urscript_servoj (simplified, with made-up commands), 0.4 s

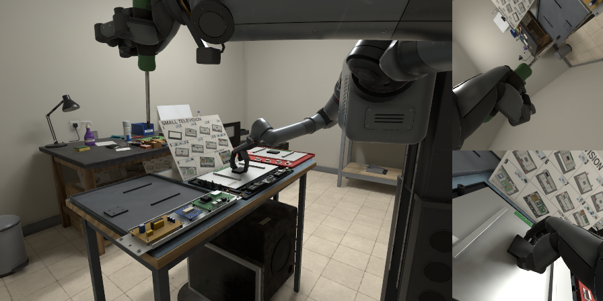R joints 13 60 -45 119 12 -72 78, 520 -256 40, 0 -2 -100, 95 -30 1, 41, tips 17 17 124, 26 76 125, 6 75 125, -14 43 56. L joints 119 144 -120 116 -43 21 40, 515 492 453, 88 45 -12, -44 89 13, 0, tips 23 -36 94, 25 -44 66, 6 -38 66, -13 -38 60. Torso joints 728. Base. Camera 202 795 370, 34 -92 -22, -94 -34 -1
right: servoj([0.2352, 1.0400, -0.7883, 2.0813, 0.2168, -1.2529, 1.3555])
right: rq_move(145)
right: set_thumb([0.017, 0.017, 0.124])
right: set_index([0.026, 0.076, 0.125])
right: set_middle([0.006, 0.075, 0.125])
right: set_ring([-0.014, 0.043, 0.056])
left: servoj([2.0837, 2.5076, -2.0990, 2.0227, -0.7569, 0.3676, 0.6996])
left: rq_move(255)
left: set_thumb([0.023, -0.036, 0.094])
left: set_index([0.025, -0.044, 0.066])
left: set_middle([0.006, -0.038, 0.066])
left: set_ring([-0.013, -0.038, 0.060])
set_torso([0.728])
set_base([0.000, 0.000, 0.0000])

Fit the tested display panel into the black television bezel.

right: servoj([0.2308, 1.0376, -0.7903, 2.0753, 0.2101, -1.2446, 1.3566])
right: rq_move(184)
right: set_thumb([0.021, 0.054, 0.112])
right: set_index([0.024, 0.055, 0.120])
right: set_middle([0.006, 0.056, 0.119])
left: servoj([2.0820, 2.5080, -2.0970, 2.0228, -0.7569, 0.3692, 0.7013])
left: set_index([0.025, -0.045, 0.064])
left: set_middle([0.006, -0.037, 0.060])
set_base([0.000, 0.000, 0.0001])
